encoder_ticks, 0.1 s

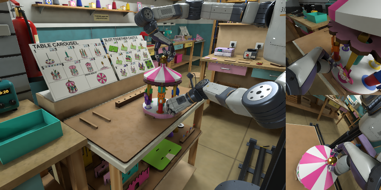R joints 97 34 -105 70 120 -112 -144, 529 -251 298, 1 0 -100, -100 -3 -1, 36, tips 14 21 124, 24 72 126, 6 72 125, -10 41 66, -21 39 59. L joints 47 4 -95 83 -3 -66 133, 502 -163 50, 20 -55 -81, -94 -34 -1, 0, tips 9 -51 121, 19 -45 123, 6 -45 63, -10 -43 56, -22 -42 51. Torso joints 805. Base. Camera 658 624 471, -2 -92 -39, -100 2 0
3155,2433,849,2845,3418,773,405,36,14,21,124,24,72,126,6,72,125,-10,41,66,-21,39,59,2587,2093,968,2992,2016,1302,3567,0,9,-51,121,19,-45,123,6,-45,63,-10,-43,56,-22,-42,51,805,0,0,2048

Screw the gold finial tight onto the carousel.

3153,2429,849,2837,3417,772,401,36,14,21,124,24,73,125,6,73,125,-10,41,66,-22,39,59,2584,2091,966,2981,2017,1308,3568,0,17,-58,119,19,-36,119,6,-45,63,-10,-43,56,-22,-42,52,804,0,0,2048
